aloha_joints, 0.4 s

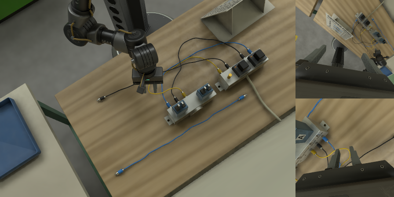R joints -16 22 2 122 43 -102 23, 320 -460 93, 14 -22 -97, -87 -50 -1, 30. L joints 147 -3 -122 93 -49 55 -169, 457 0 571, 0 0 -100, 0 -100 0, 110. Torso joints 941. Base. Camera 535 -691 1111, -19 18 -96, 87 48 -8
[2.574, -0.061, -2.131, 1.623, -0.856, 0.968, -2.957, 1.00, -0.278, 0.385, 0.034, 2.129, 0.759, -1.779, 0.407, 0.27, 0.941, 0.000, 0.000, 0.000]

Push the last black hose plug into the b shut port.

[2.574, -0.060, -2.130, 1.624, -0.856, 0.967, -2.956, 1.00, -0.364, 0.434, 0.071, 2.155, 0.801, -1.810, 0.619, 0.27, 0.941, 0.000, 0.000, 0.000]
